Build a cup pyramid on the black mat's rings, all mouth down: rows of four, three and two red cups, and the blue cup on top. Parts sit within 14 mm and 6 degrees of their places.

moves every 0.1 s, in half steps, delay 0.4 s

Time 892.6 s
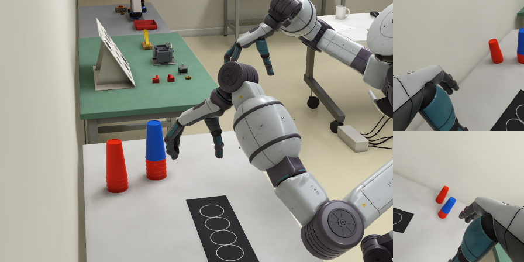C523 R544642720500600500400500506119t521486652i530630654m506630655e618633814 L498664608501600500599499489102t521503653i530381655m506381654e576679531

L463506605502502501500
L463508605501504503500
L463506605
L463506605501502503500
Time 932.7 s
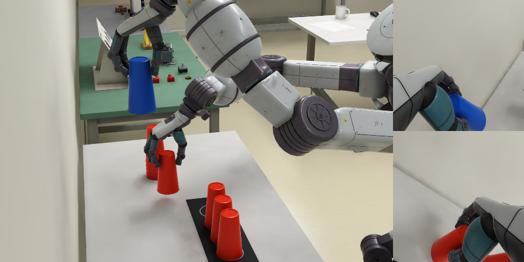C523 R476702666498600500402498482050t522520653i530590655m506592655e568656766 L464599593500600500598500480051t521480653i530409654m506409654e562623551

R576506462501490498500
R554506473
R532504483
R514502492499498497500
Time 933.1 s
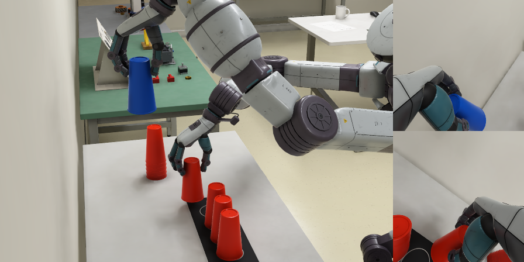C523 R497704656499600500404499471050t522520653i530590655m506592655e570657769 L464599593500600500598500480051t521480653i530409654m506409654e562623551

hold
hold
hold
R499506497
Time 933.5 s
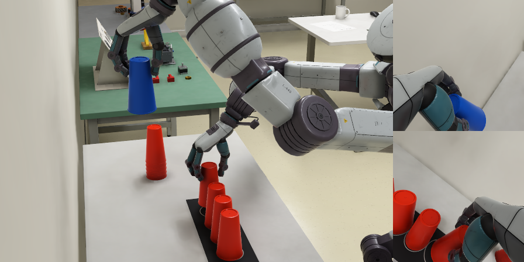C523 R509705650499600500406499467050t522520653i530590655m506592655e570658769 L464599593500600500598500480051t521480653i530409654m506409654e562623551

R499516497
R499522497
R497522496
R497520496
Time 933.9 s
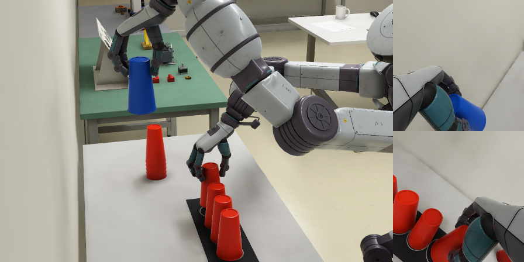C523 R509705650500600500406500466050t522520653i530590655m506592655e570658769 L464599593500600500598500480051t521480653i530409654m506409654e562623551

R499518497
R501514498
R500510500
hold
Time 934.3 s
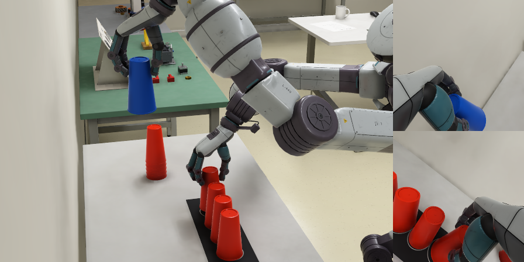C523 R509709649500600500406500466050t522520653i530590655m506592655e570660768 L464599593500600500598500480051t521480653i530409654m506409654e562623551

hold
hold
Rt500503500i500499500m500498499
Rt499500500i499500500m500500501
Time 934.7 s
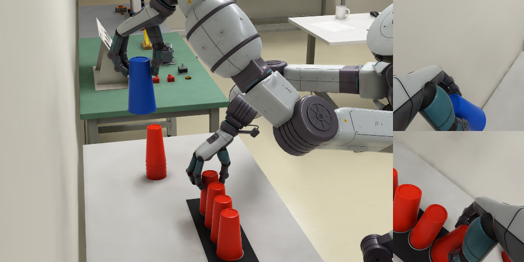C523 R509712649500600500406500466050t522520653i530590655m506592655e570662768 L464599593500600500598500480051t521480653i530409654m506409654e562623550

Rt500499500i500501500m500501500
Ri500501500
Rt500499500i500501500m500501500
R502500501t500499500i500502500m500502500
R502496501t500495500i500506500m500506500
R500492500t500491500i500511500m500510500
R500484500t499490500i500512500m500511499
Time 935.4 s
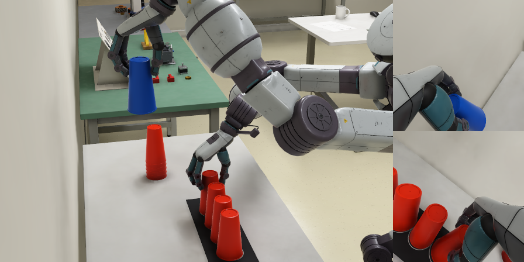C523 R509712649500600500406500466053t522519653i530592655m506593655e570662768 L464599593500600500598500480051t521480653i530409654m506409654e562623551

R500474500t499490500i500512500m500511499
R500452500t500490500i500511499m500511499
R497434501t500489500i500511500m500511500
R488430509500502500500t500489500i500510500m500511500
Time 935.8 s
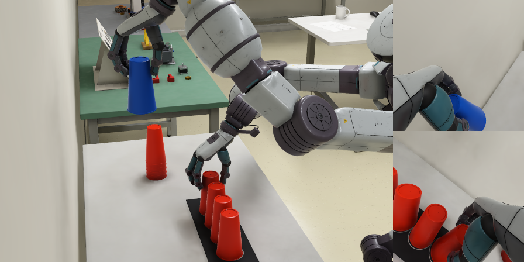C523 R509711649500600500406500466063t522514653i530597655m506598655e570662768 L464599593500600500598500480051t521480653i530409654m506409654e562623551

R473436524500506500500t500494500i500507500m500507500
R454446543500510500500
R436456558500512500500t500501500
R427468567498514499500
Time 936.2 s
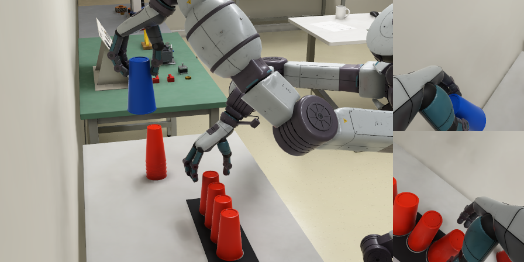C523 R509702649499600500406500466090t521502653i530612655m506612654e569657768 L464599593500600500598500480051t521480653i530409654m506409654e562623551

R422472571500516500500t500501500
R422476571500518500500
R423478569500518500500
R426482573502520501500
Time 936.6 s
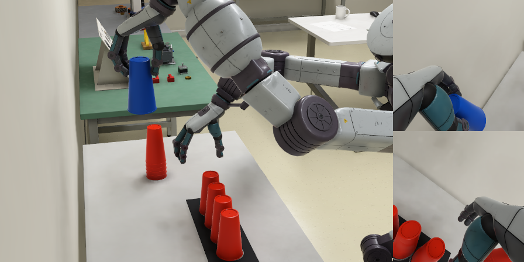C523 R500690657500600500404500472103t521496653i530619655m506619654e570651770 L464599593500600500598500480051t521480653i530409654m506409654e562623550

R428484577501520503500
R432486581501518503500
R437486586501518503500
R444488590502518501500
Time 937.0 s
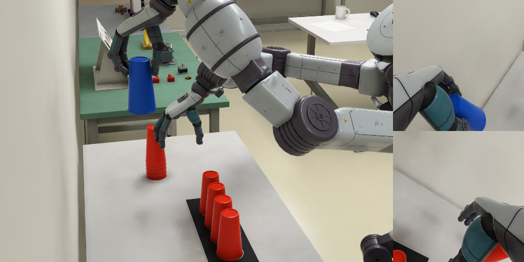C523 R483685672501600499401501484102t521497653i530619655m506619654e571649772 L464599593500600500598500480051t521480653i530409654m506409654e562623550

R452490592502516501500
R462492586501512503500
R472496576501508503500
R484498555500506500500
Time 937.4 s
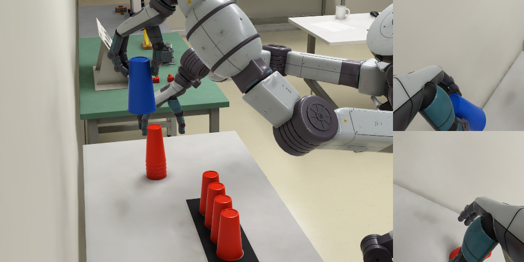C523 R468682689500600500400500498102t521497653i530619655m506619654e572647773 L464599593500600500598500480051t521480653i530409654m506409654e562623550

R491500534500504500500
R496500516
hold
hold
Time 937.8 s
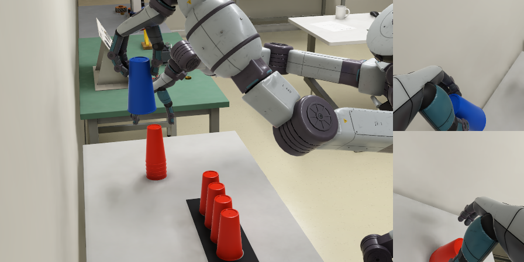C523 R459680707500600500400500507102t521497653i530619655m506619654e574646776 L464599593500600500598500480051t521480653i530409654m506409654e562623550

hold
R502514501t500502500i500498500m500498500
R504530502t500505500i500495500m500495500
R503550504t500508500i500492500m500491500
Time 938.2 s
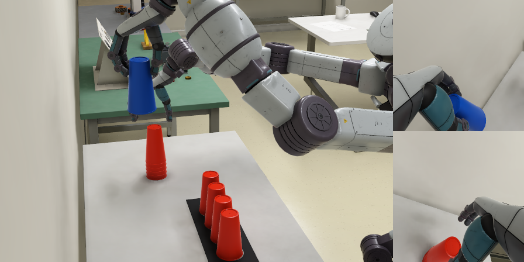C523 R458680711500600500400500509102t521497653i530619655m506619654e575646778 L464599593500600500598500480051t521480653i530409654m506409654e562623550

R503560504t500510500i500490500m500489500
R502562501t500511500i500489500m500489500
R502548501t500511500i500489500m500489500
R502532501t500510500i500489500m500489500
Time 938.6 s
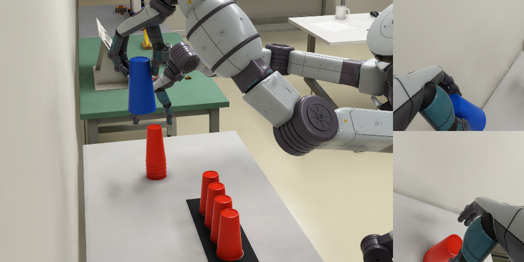C523 R458684712500600500400500509096t522500653i530616655m506616654e576648778 L464599593500600500598500480051t521480653i530409654m506409654e562623550

R500518500t500510500i500489500m500489500
R500506500t500510500i500489500m500489500
Rt500509500i500489500m500489500
Rt500496500i500495500m500499500
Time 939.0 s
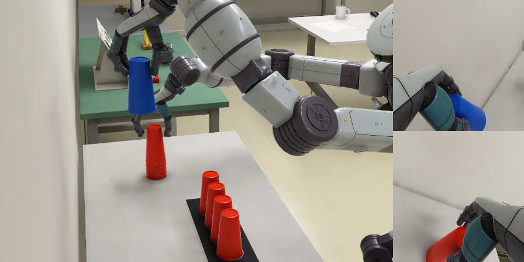C523 R459696712500600500400500509069t522513653i530602655m506602654e577653780 L464599593500600500598500480051t521480653i530409654m506409654e562623551

R500498500t500500499i500499500m500500499
R500488500t500505499i500499499m500500499
R500472500t500507499
R500444500t500507500i500497500m500497500
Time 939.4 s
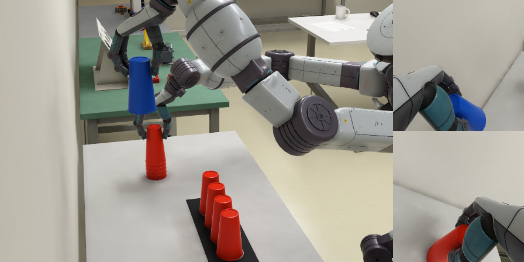C523 R459697712500600500400500509051t522520654i530591655m506591655e577654780 L464599593500600500598500480051t521480653i530409654m506409654e562623551

R500420500i500497500
R501400498i500496500
R503392499
R502398496e497444489
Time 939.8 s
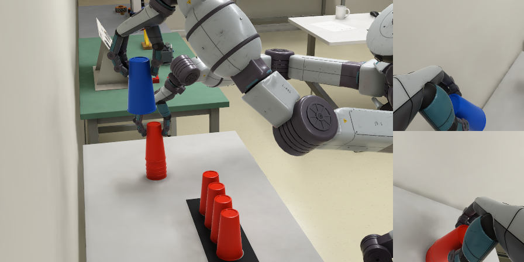C523 R459693712500600500400500509051t522520653i530591654m505592654e577653780 L464599593500600500598500480051t521480653i530409654m506409654e562623551

R504414493
R515436472502498501500
R527458446502496501500
R541480422500492500500
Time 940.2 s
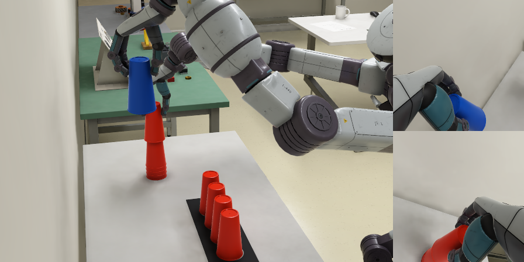C523 R459672712500600500400500509051t522520653i530590655m505592655e576644778 L464599593500600500598500480051t521480653i530409654m506409654e562623551

R549492406500492500500
R553502399501490498500
R551506398501488498500
R552510401499488497500
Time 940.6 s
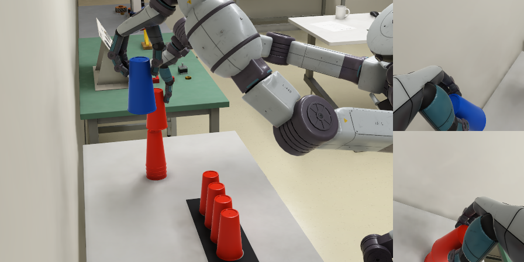C523 R463660704499600500400499507051t522520653i530590655m505592655e575636776 L464599593500600500598500480051t521480653i530409654m506409654e562623550

R553512399498488499500
R553512399500488500500
R553512399500488500500
R552514401499486497500
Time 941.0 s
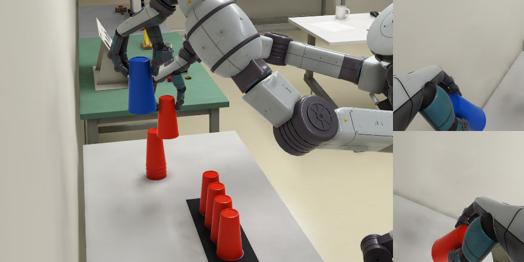C523 R474661683499600501400499499051t522520653i530590655m505592655e572636771 L464599593500600500598500480051t521480653i530409654m506409654e562623550

R552514401499486497500
R552512401500486500500
R553512399500486500500
R553514399498486499500
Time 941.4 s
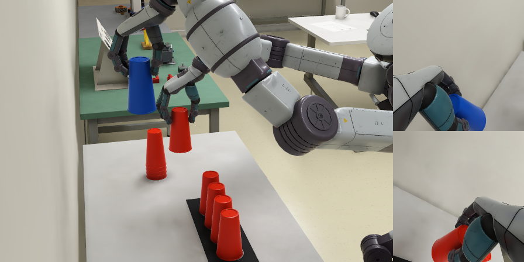C523 R486663662499600501400499490051t522520653i530590655m505592655e568636764 L464599593500600500598500480051t521480653i530409654m506409654e562623550

R551514398498488499500
R550512400500488500500
R553512399500488500500
R555512400498490499500
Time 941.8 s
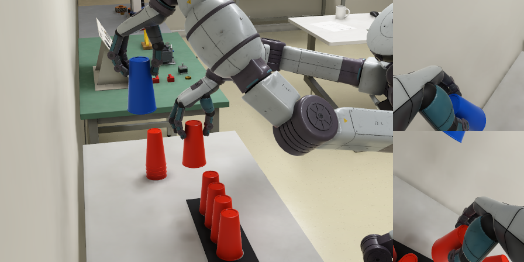C523 R498666641500600501402500480051t522520653i530590655m505592655e563636754 L464599593500600500598500480051t521480653i530409654m506409654e562623550

R554512402498490499500
R547512410500492500500
R541510422500494500500
R529508443
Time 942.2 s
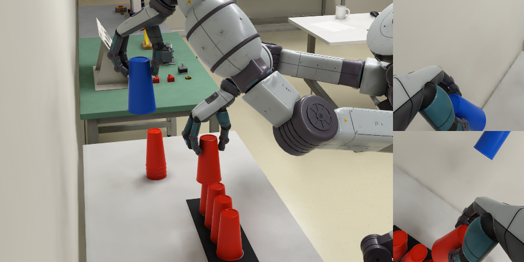C523 R509669619500600501404500472051t522520653i530590655m505592655e558636740 L464599593500600500598500480051t521480653i530409654m506409654e562623550

R518504467
R508502486
R503500495500498500500
R500500500
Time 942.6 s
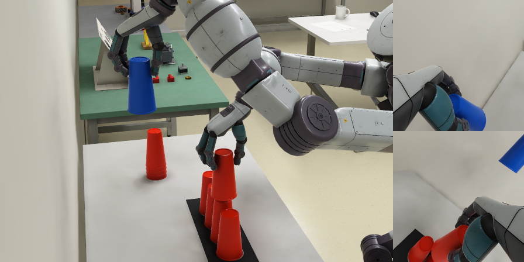C523 R519671601500600501406500467051t522520653i530590655m505592655e555636725 L464599593500600500598500480051t521480653i530409654m506409654e562623550

hold
hold
R499506502498500499500
R499514502
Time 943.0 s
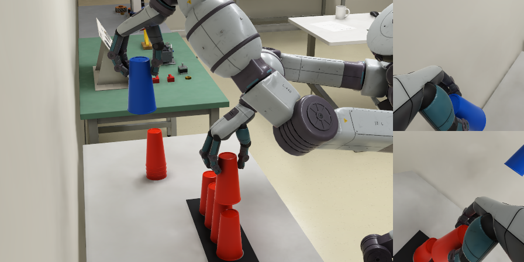C523 R520672598500600501406500466051t522520653i530590655m505592655e555636721 L464599593500600500598500480051t521480653i530409654m506409654e562623550

R498522504
R499524502
R499522502
R500516500
R500512500
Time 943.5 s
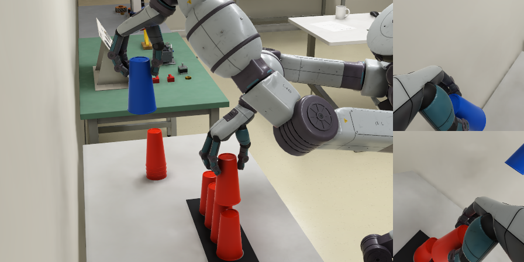C523 R520673599500600500406500466051t522520653i530590655m505592655e555637722 L464599593500600500598500480051t521480653i530409654m506409654e562623550

R500508500
R500506500
hold
hold
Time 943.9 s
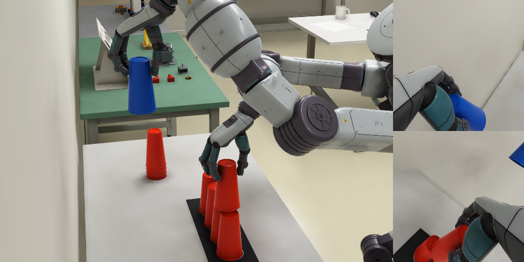C523 R520678599500600500406500466051t522520653i530590655m505592655e555639723 L464599593500600500598500480051t521480653i530409654m506409654e562623550

Rt500503500i500499500m500498500
R500504500t501500500i500501500m500500501
Rt500499500m500501500
Rt500499500i500501500
Rt500499500i500501500m500501499
R500500500t500499500i500501500m500502500
R500496500t500495500i500505500m500506500
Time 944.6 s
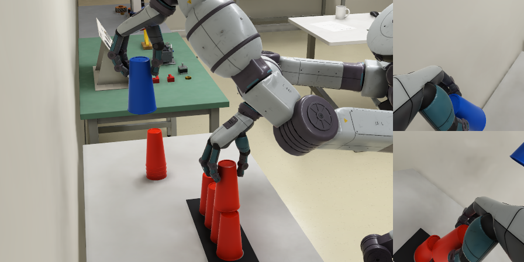C523 R520678599500600500406500466051t522520654i530591655m505592655e555639723 L464599593500600500598500480051t521480653i530409654m506409654e562623550

R500492500t500492500i500510500m500509500
R500484500t500490500i500513500m500511500
R500474500t500490500i500513500m500511500
R500452500t500490500i500511500m501511500
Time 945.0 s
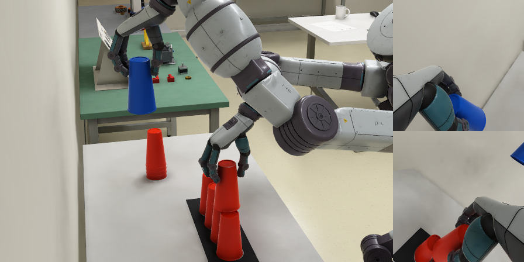C523 R520679599500600500406500466055t522518654i530593655m505594655e555640723 L464599593500600500598500480051t521480653i530409654m506409654e562623550

R499434502t500489500i500511500m501511500
R492436514499502502500t500489500i500510500m500511500
R483450532t500494500
R465470559500504500500t500499500
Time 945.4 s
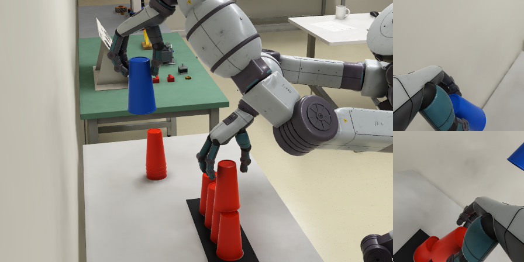C523 R520674599500600500406500466080t521507654i530607655m505607655e555638723 L464599593500600500598500480051t521480653i530409654m506409654e562623550

R451486580501508498500
R445502591500510500500
R444508593500510500500
R444514593500510500500
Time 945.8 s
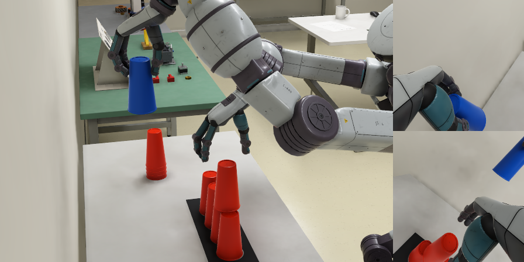C523 R517662603499600500406499467103t521495654i530618655m506619655e556631724 L464599593500600500598500480051t521480653i530409654m506409654e562623550

R443516592500510500500
R444518593500510500500
R444518593500512500500
R444518593500514500500
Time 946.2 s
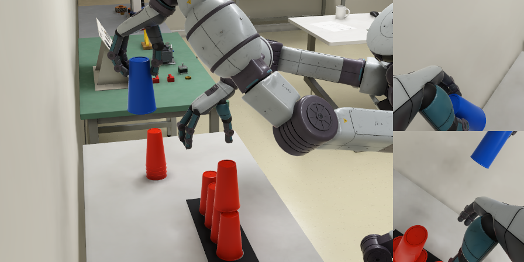C523 R506662622500600499404500474102t522497654i530619655m505619655e558632738 L464599593500600500598500480051t521480653i530409654m506409654e562623550

R444518593502514501500
R444518593502512501500
R444518593500512500500
R444518593500512500500
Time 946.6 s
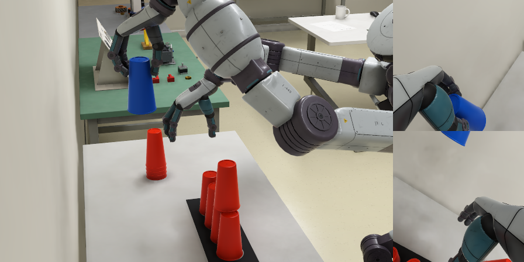C523 R494666642500600499402500482102t522497654i530619655m505619655e562636751 L464599593500600500598500480051t521480653i530409654m506409654e562623550

R446518594500512500500
R449518593502512501500
R450522596502512501500
R454524596499512502500
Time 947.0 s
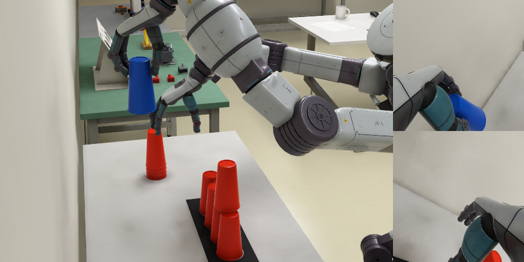C523 R482670661500600499400500491102t522497654i530619655m505619655e566639761 L464599593500600500598500480051t521480653i530409654m506409654e562623550

R456526597499512502500
R460528597502510501500
R463530596502508501500
R470530588500508500500
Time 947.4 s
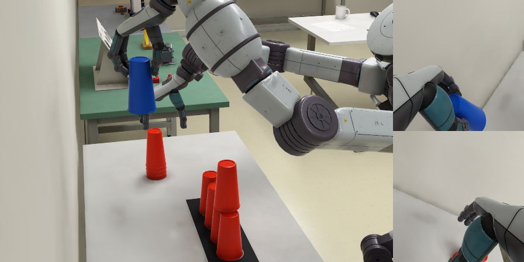C523 R470674682500600500400500499102t522497654i530619655m505619655e569642768 L464599593500600500598500480051t521480653i530409654m506409654e562623550

R478528577500506500500
R486520554
R492512535501502503500
R497504514
